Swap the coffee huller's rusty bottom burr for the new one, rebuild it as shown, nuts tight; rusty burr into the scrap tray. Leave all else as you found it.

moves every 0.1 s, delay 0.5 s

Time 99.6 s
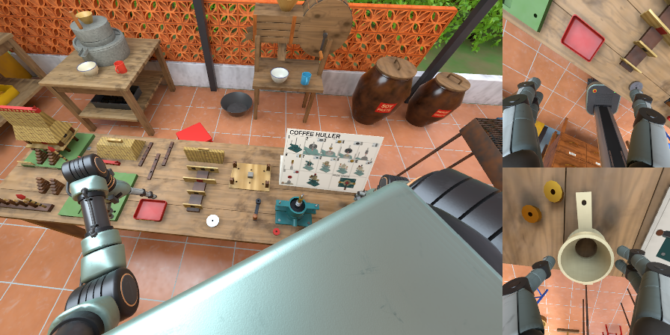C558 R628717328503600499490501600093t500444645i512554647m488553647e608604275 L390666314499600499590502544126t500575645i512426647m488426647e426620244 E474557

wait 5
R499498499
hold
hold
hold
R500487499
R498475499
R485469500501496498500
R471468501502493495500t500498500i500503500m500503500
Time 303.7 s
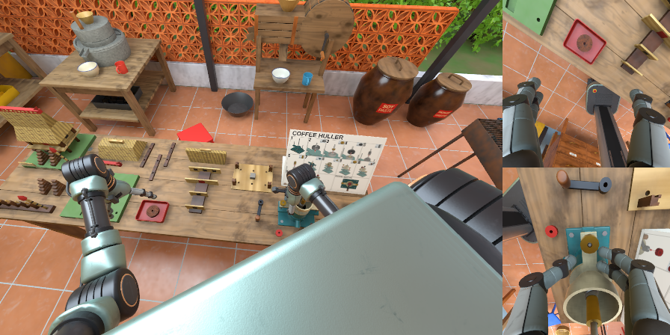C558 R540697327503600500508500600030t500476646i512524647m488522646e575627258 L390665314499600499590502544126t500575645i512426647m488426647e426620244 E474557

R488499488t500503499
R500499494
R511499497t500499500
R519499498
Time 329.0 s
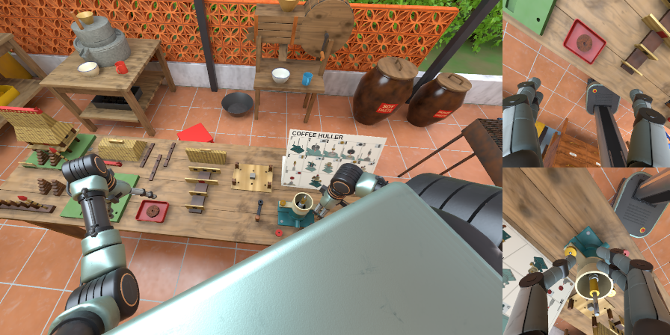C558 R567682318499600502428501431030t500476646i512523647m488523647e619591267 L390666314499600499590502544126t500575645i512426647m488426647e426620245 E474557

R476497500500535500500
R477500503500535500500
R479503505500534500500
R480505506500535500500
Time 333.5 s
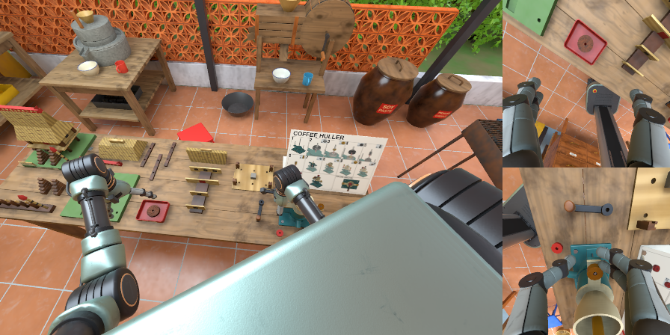C558 R530697325502600501508499600033t500476646i512522647m488529648e565630255 L391666314499600499590501544126t500575645i512426647m488426647e428620244 E474557

R477497515i500499500m500501501
R469497506
R466496496m500501500
R472497490t500508498
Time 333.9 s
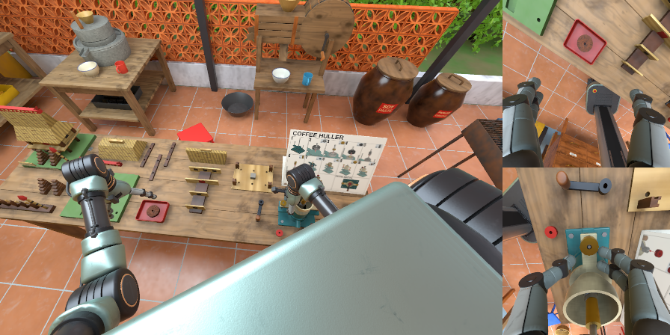C558 R540697327503600500508500600030t500476646i512524647m488522646e575627258 L391666314499600499590502544126t500575645i512426647m488426647e426620244 E474557

R487499489t500504499
R497499494t500501500
hold
hold
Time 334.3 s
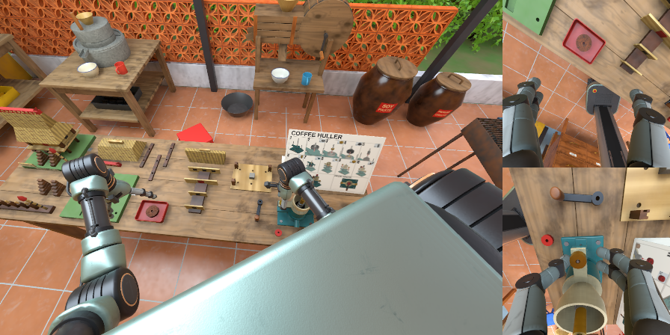C558 R530696332503600499508500600036t500470647i512523647m488523647e566629263 L390665315498600499590502544126t500575645i512426647m488426647e425620245 E474557

hold
hold
R499500500
hold
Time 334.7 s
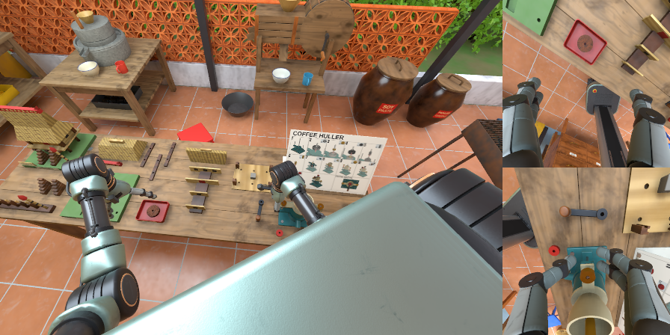C558 R527696328503600500508500600030t500476646i512523647m488523647e561630259 L391666314499600499590502544126t500575645i512426647m488426647e427620244 E474557

hold
hold
R508500489
R516500481
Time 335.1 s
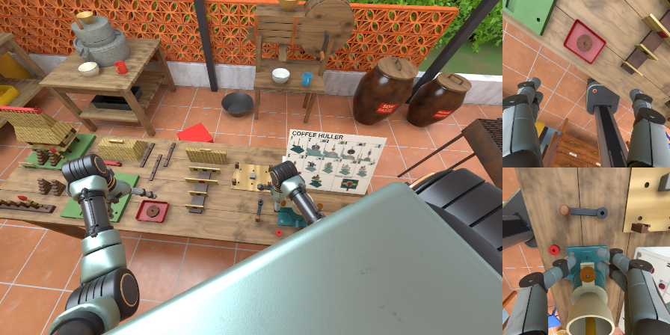C558 R526696328503600500508500600030t500476646i512523647m488523647e560630259 L391666314499600499590502544126t500575645i512426647m488426647e426620244 E474557

R525499484
R533499493m500496499
R532499503m500489498
R527500510m500491499
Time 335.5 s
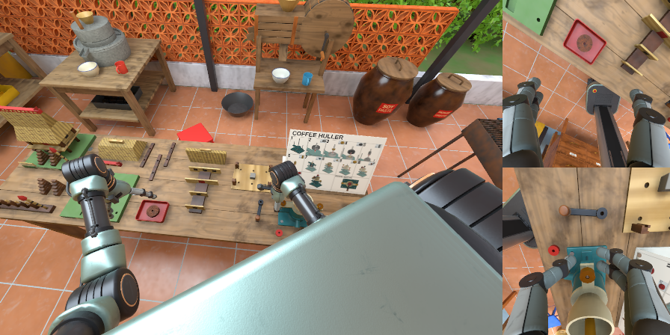C558 R526696328503600500508500600030t500476646i512523647m488523647e560630259 L391666314499600499590502544126t500575645i512426647m488426647e426620244 E474557

R508501516i500494498m500497500
R489501520i500498499m500501500
R473500515m500501500
R467499506m500501500
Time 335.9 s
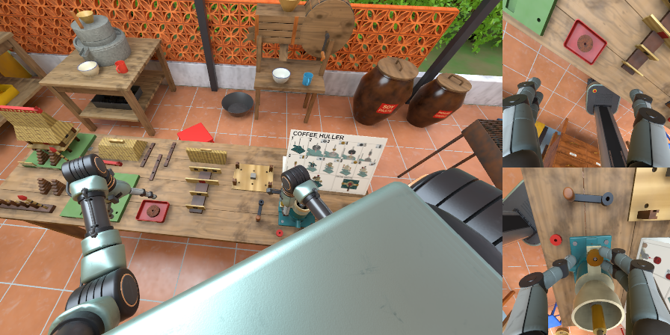C558 R536696325502600501508499600034t500476646i512528648m488526647e572628255 L391666314499600499590501544126t500575645i512426647m488426647e427620244 E474557

R465497498
R476497491t500509498
R489499489
R500499494t500501499
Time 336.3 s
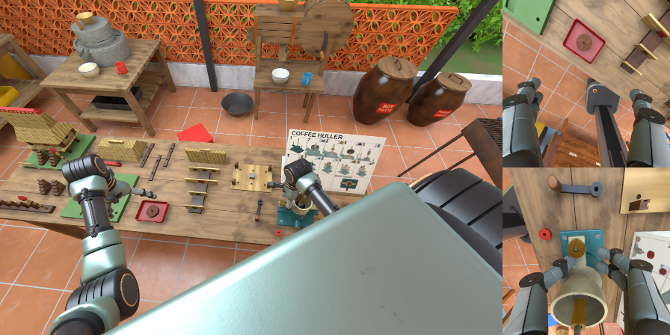C558 R537697332503600499508500600031t500474646i512522646m488522647e572628262 L390665314498600499590502544126t500575645i512426647m488426647e425620245 E474557

R512500497
R519500497t500499500
R518500497
R514500497
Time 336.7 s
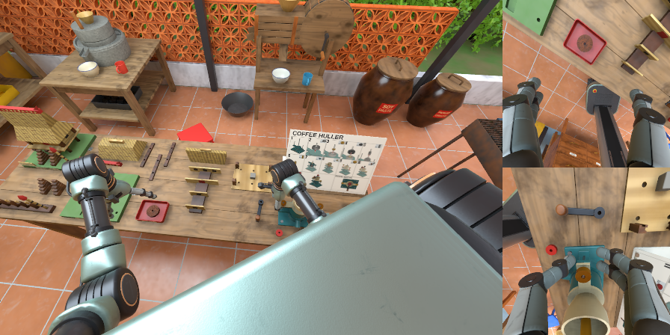C558 R527696329503600500508500600030t500476646i512522646m488523647e562630260 L391666314499600499590502544126t500575645i512426647m488426647e427620244 E474557

hold
R502499499
hold
hold
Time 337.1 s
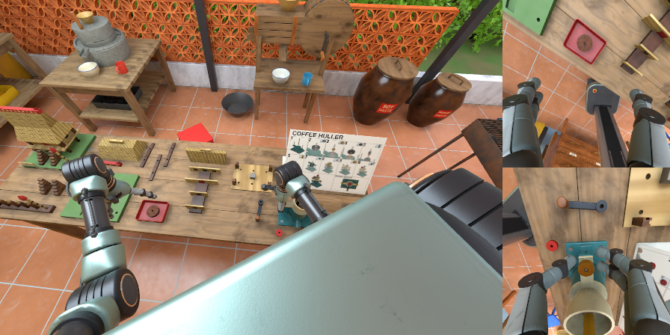C558 R531697328503600500508500600029t500476645i512522646m488523647e564630259 L391666314499600499590502544126t500575645i512426647m488426647e426620244 E474557

hold
hold
hold
R501500499
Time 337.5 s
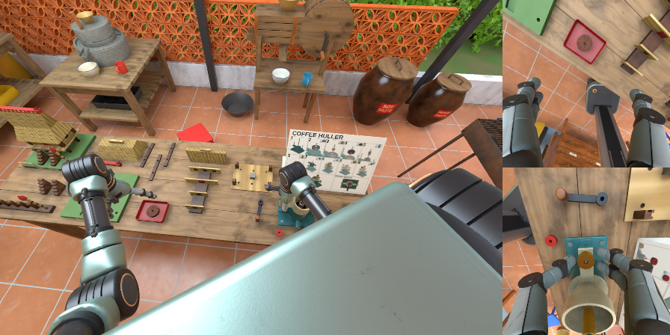C558 R534697328503600500508500600030t500476645i512522646m488523647e568629259 L391666314499600499590502544126t500575645i512426647m488426647e426620244 E474557

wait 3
R500486499500498500500
R497474500500494500500
R490474505500483500500
R482479510500472500500t500495500i500505500m500505500
R476491513500467500500
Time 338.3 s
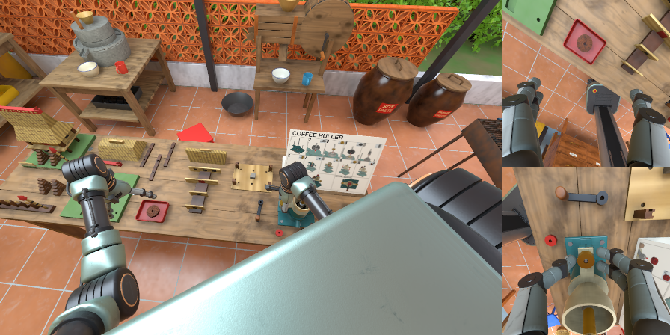C558 R534697328503600500508500600030t500476645i512522646m488523647e569629259 L391666314499600499590502544126t500575645i512426647m488426647e426620244 E474557

R473504514500466500500i500505500
R473514514500465500500
R475519513500465500500m500501500
R479522511500466500500
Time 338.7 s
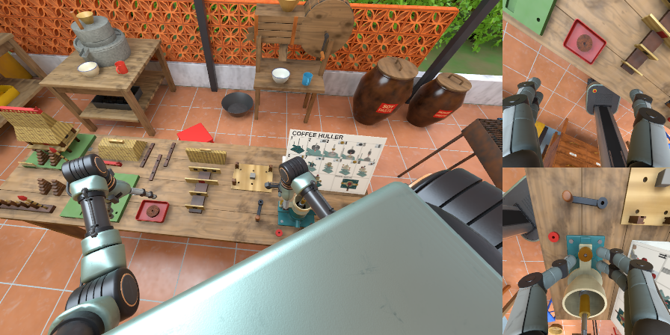C558 R532689329503600500496500600030t500476645i512522646m488523647e568629260 L390666314499600499590502544126t500575645i512426647m488426647e426620245 E474557

R482525509500466500500
R487528506501466500500
R491530505501467500500
R495531503500472500500
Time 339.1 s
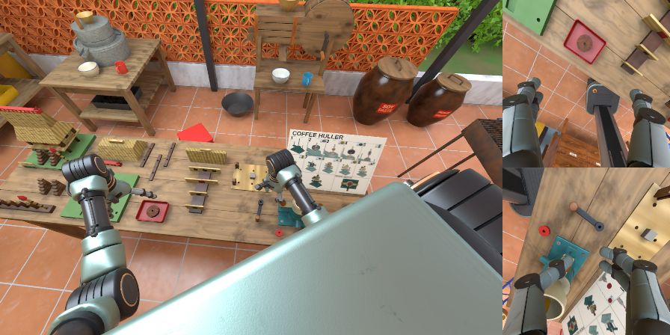C558 R522690336502600501448500585039t500471645i512528646m488527647e556631265 L391666314499600499590502544126t500575645i512426647m488426647e427620244 E474557

R498529500500479500500
R501523498501489501500
R502515498
R501508499
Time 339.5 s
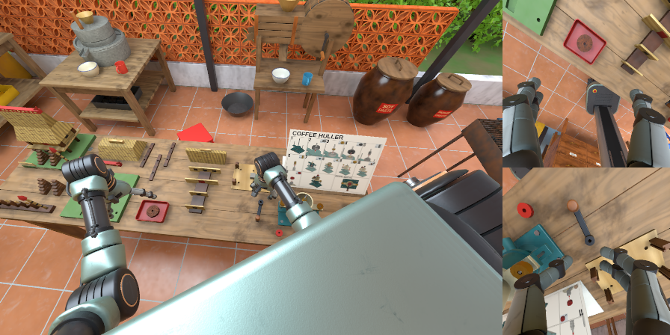C558 R514701341502600502413501549040t500471645i512528646m488528647e546630270 L391666314499600499590502544126t500575645i512426647m488426647e427620244 E474557

R500503499500500500500
R500501500
hold
hold
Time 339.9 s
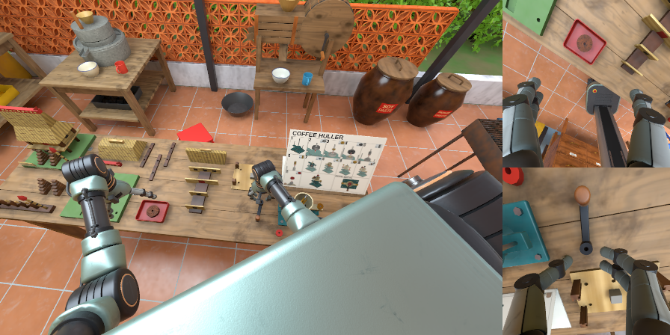C558 R513714343501600502402500519040t500471645i512528646m488528647e544629274 L391666314499600499590502544126t500575645i512426647m488426647e427620244 E474557

hold
hold
R500507499
R500515499
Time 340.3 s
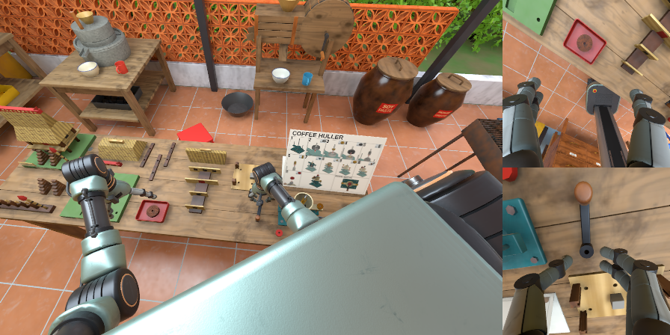C558 R513717343501600503402500519040t500471645i512528646m488528647e543629275 L391666314499600499590502544126t500575645i512426647m488426647e426620244 E474557

R500515499
R500512498
R500508498
R501506499
R501504499
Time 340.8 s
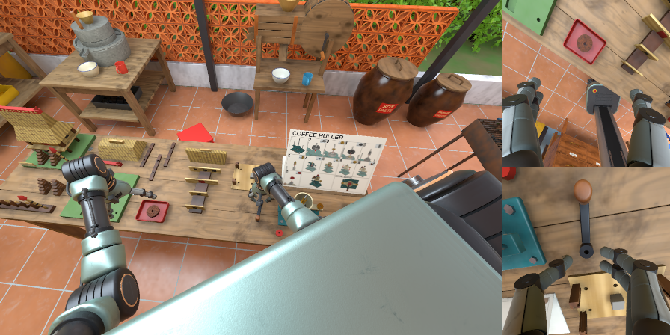C558 R513718343501600503402500519040t500471645i512528646m488528647e543629276 L391666314499600499590502544126t500575645i512426647m488426647e426620244 E474557

R501502499
hold
R500500499
Rt500504500i500496500m500496500
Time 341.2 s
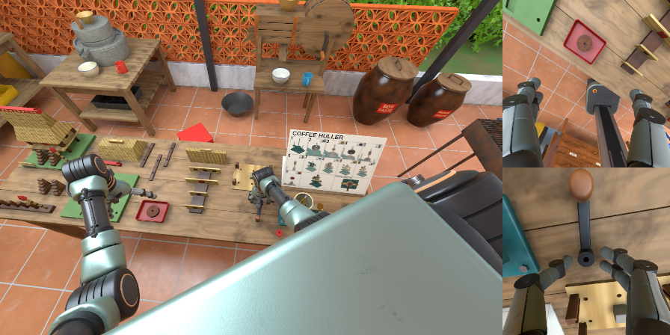C558 R513724343501600503402500519040t500471645i512528646m488528647e542628278 L391666314499600499590502544126t500575645i512426647m488426647e427620244 E474557

Rt500511500i500488500m500488500
Rt500511500m500488500
Rt500511500i500488500m500488500
Rt500504499i500497499m500497499
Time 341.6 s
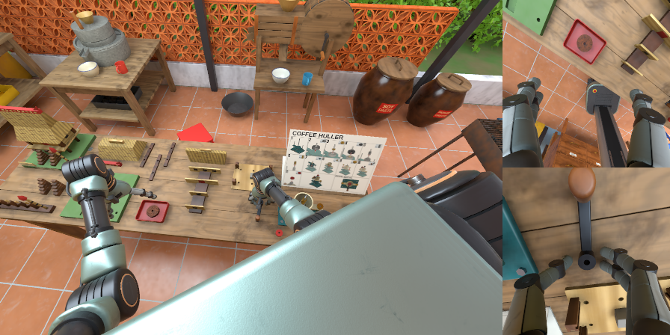C558 R513725343501600503402500519040t500471645i512528646m488528647e541628279 L391666314499600499590502544126t500575645i512426647m488426647e427620244 E474557

Rt500513495i500491497m500490496
Rt500524488i500483492m500482491
Rt500529484i500478490m500476489
hold
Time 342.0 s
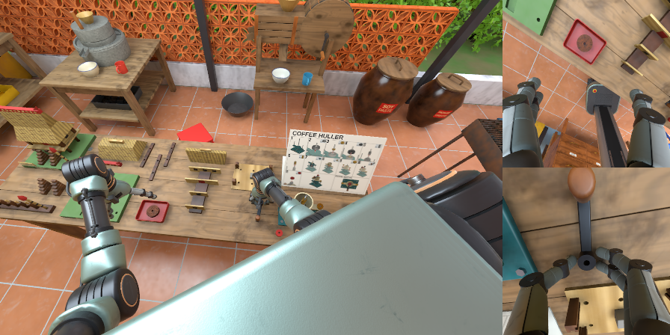C558 R513726343501600503402500519024t500479645i512520647m488519647e541628279 L391666314499600499590502544126t500575645i512426647m488426647e427620244 E474557

Rt500523489i500482493m500480492
Rt500519491i500484494m500482493
hold
hold
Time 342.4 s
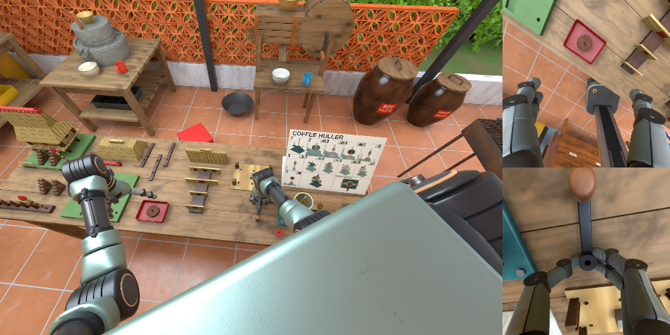C558 R513726342501600503402500519016t500483645i512516646m488516646e541628279 L391666314499600499590502544126t500575645i512426647m488426647e427620244 E474557

R501486500
R502473500
R504462497499499501500
R508453495497498502500
R514449494497498502500t500522490i500481492m500480492
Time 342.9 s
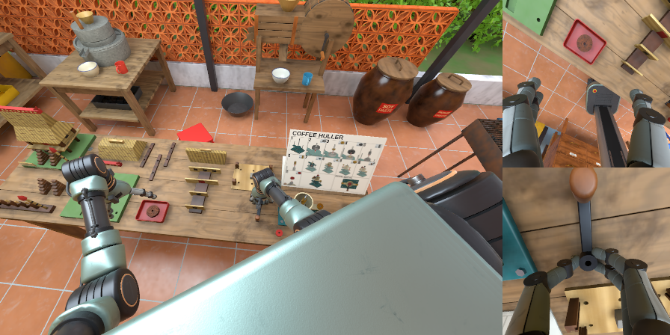C558 R513726343501600503402500519016t500484644i512516646m488517646e541628279 L391666314499600499590502544126t500575645i512426647m488426647e427620244 E474557

R520451494497498502500t500525487i500479490m500477490
R524453493497498503500t500528485i500477489m500475489
R528454492496498503500
R531458490496498502500
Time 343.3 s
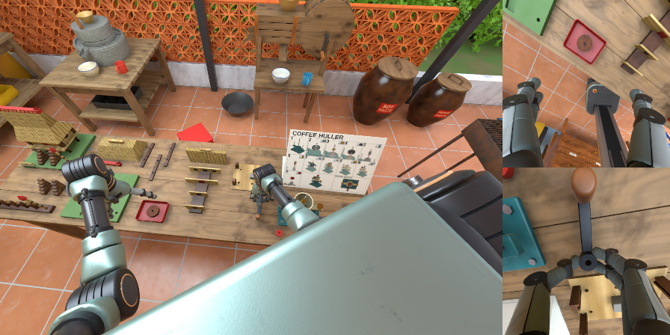C558 R513716342500600502402500519016t500484644i512516646m488517646e545629274 L391666314499600499590502544126t500575645i512426647m488426647e427620244 E474557

R533461489497497502500
R535463488497498502500
R536463488497498502500
R536467488497498502500
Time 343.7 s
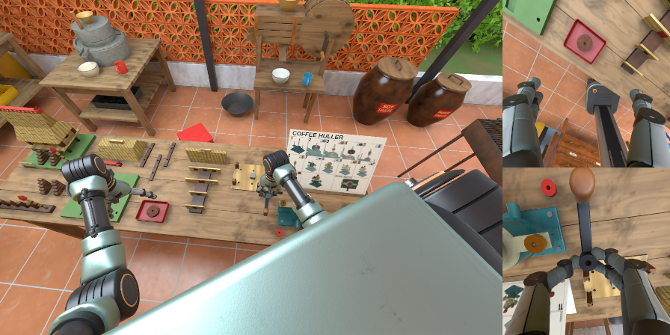C558 R521694340496600499401496516015t500484644i512515646m488516646e556630269 L391666314499600499590502544126t500575645i512426647m488426647e427620244 E474557

R535473488497498502500
R533482489497499502500
R530491489497499502500
R521500491
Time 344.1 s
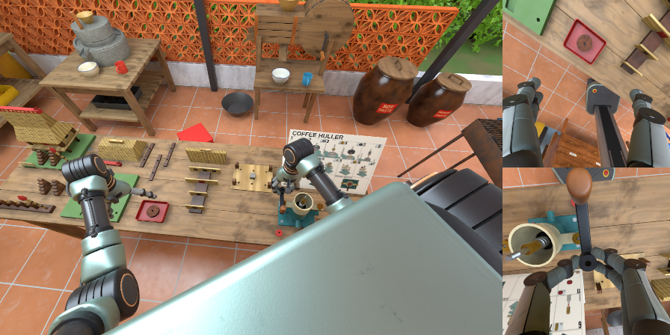C558 R534677336493600495401494512015t500484644i512515646m488517646e577626270 L391666314499600499590502544126t500575645i512426647m488426647e426620244 E474557

R510507495499499501500
R502508498499500501500
R500505499
R500502499
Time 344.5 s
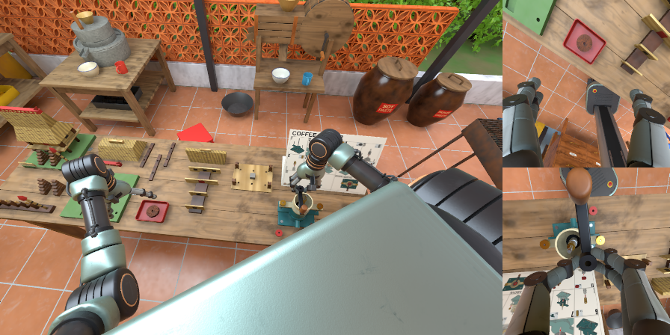C558 R549666331491599491401492510015t500484644i512515646m488517646e605607276 L390666314499600499590502544126t500575645i512426647m488426647e426620244 E474557

hold
hold
R500499498500500499500
R500499498501502497500
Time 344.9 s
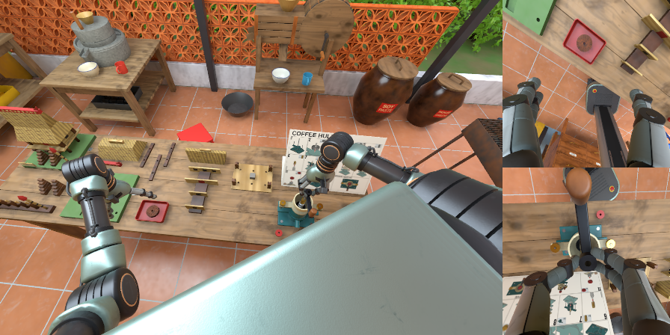C558 R554669328489599489401490509015t500484644i512515646m488517646e612598277 L390666314499600499590502544126t500575645i512426647m488426647e426620244 E474557

R499499497503504495500
R499500497504504495500
R499500497503503496500
hold
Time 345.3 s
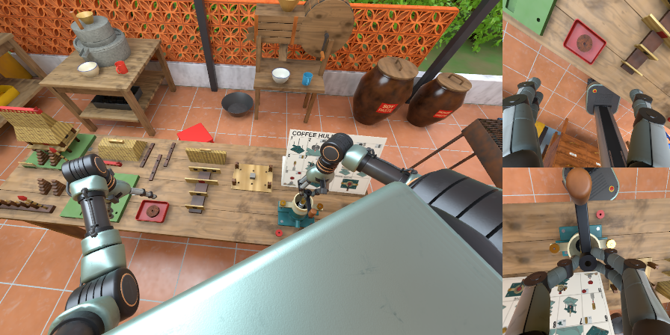C558 R555669329489599489401490509015t500484644i512514646m488517646e612599277 L390666314499600499590502544126t500575645i512426647m488426647e426620244 E474557

hold
hold
R501500500
R501502500
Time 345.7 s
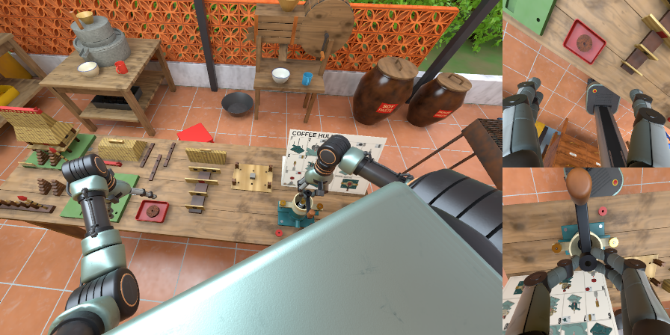C558 R555670328494600493401495513015t500484644i512514646m488517646e610602274 L390666314499600499590502544126t500575645i512426647m488426647e426620244 E474557

R500502500
R500502499
R500503499
R499504499
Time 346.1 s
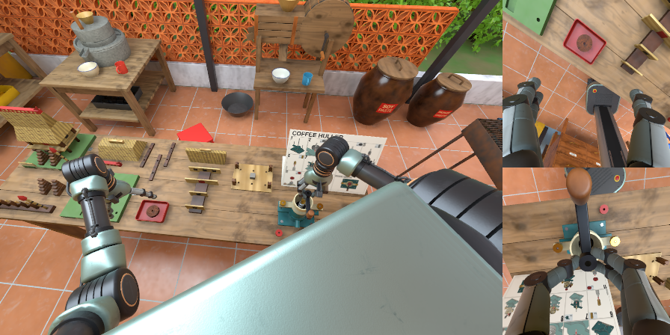C558 R555670328496600494401497515015t500484644i512514646m488517646e609603274 L390666314499600499590502544126t500575645i512426647m488426647e426620244 E474557

R499504498
R499505498
R499505498500500500500t500527486i500480491m500475489
hold
